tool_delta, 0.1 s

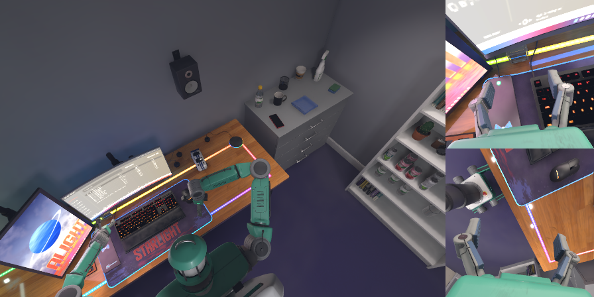R -197 1281 493, 1 100 0, 7 0 100, 116. L -847 1464 435, -37 70 61, 86 0 52, 92. Base. Camera 1581, -5 82 57, 100 6 0

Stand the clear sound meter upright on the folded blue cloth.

R500500500500500500500 L506500546501504499499 B500500500
